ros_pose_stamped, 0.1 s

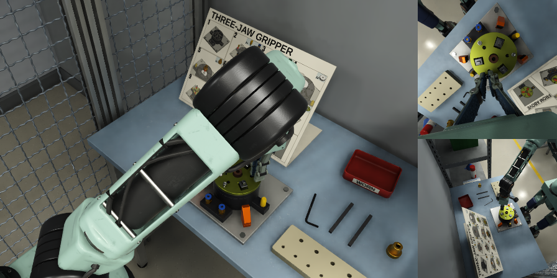R 486 -14 107, 0 0 -100, 44 90 0, 8. Base. Camera -28 -317 867, 50 45 -74, 67 -74 1
pose: {position: {x: 0.4858, y: -0.0136, z: 0.1070}, orientation: {x: 0.227, y: 0.974, z: 0.001, w: 0.001}}
gripper: {position: 0.0082}
base: {forward: 0.0000, left: 0.0000, turn_left: 0.000}

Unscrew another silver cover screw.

pose: {position: {x: 0.4865, y: -0.0144, z: 0.1060}, orientation: {x: 0.228, y: 0.974, z: 0.000, w: 0.001}}
gripper: {position: 0.0163}
base: {forward: 0.0001, left: 0.0000, turn_left: 0.000}
